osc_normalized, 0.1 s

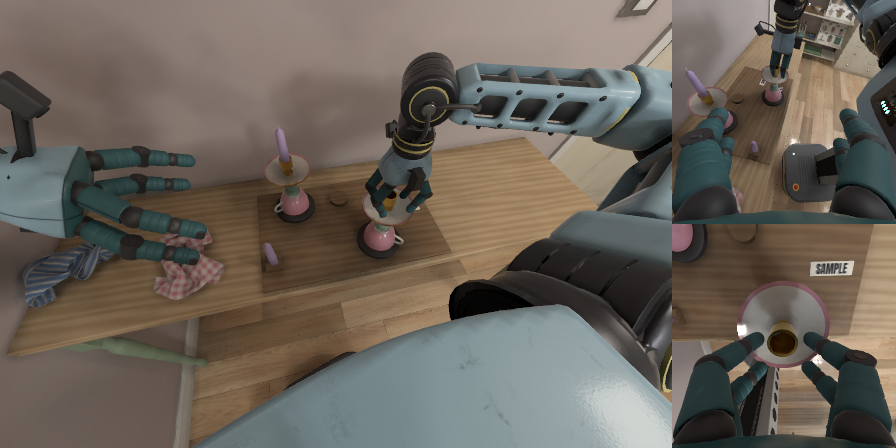R 339 -281 186, 0 0 -100, -27 -96 0, 40, tips 19 -28 131, 19 28 131, -19 28 131, -19 -27 131. L 356 38 349, -10 -82 -56, -99 3 13, 112, tips 19 66 131, 19 -66 131, -19 -66 131, -19 66 131. Camera 116 -34 568, 50 -26 -83, -46 -89 0

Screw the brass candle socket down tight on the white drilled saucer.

[0.007, -0.025, 0.001, 0.001, 0.001, 0.347, 0.29, 0.000, 0.000, 0.000, 0.000, 0.000, 0.000, 0.000, 0.000, 0.000, 0.000, 0.000, 0.000, 0.000, 0.000, 0.000, 0.000, 0.000, 0.000, -1.00, 0.000, 0.000, 0.000, 0.000, 0.000, 0.000, 0.000, 0.000, 0.000, 0.000, 0.000, 0.000]
